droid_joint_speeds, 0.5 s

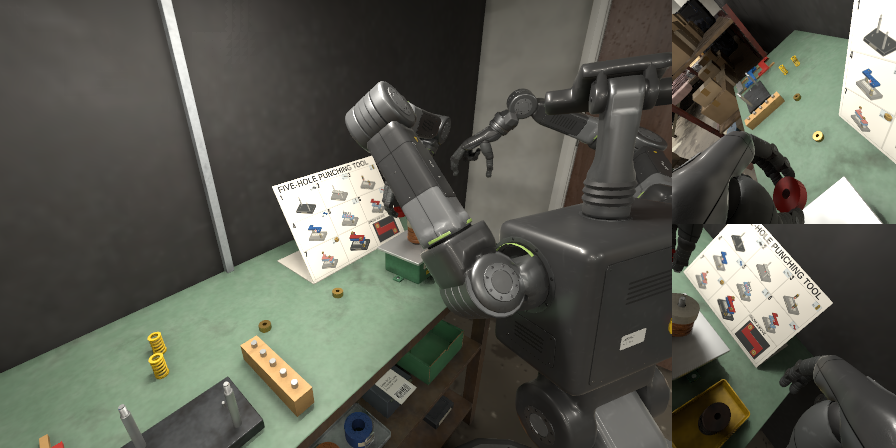R joints 116 44 -78 95 100 -76 11, 520 -136 239, 0 1 -100, 71 70 1, 78, tips 15 0 125, 24 93 125, 6 94 126, -10 40 66, -22 39 60. L joints 148 15 -127 93 129 -111 164, 427 163 208, 0 1 -100, 34 -94 -1, 29, tips 16 -23 124, 24 -67 125, 6 -68 126, -10 -43 56, -22 -42 51. Torso joints 206. Base. Camera -298 551 553, 87 -26 -42, -31 -95 -7

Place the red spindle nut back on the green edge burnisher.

[0.00, 0.01, 0.01, 0.00, 0.01, -0.01, -0.02, 0.18, 0.000, 0.000, 0.000, 0.000, 0.000, 0.000, 0.000, 0.000, 0.000, 0.000, 0.000, 0.000, 0.000, 0.000, 0.000, -0.08, -0.43, -0.17, -0.53, 0.44, -0.06, 0.24, 0.85, 0.001, -0.008, -0.002, 0.000, 0.002, 0.000, 0.000, 0.002, 0.000, 0.000, 0.000, 0.000, 0.000, 0.000, 0.000, -0.002, 0.000, 0.000, 0.000]
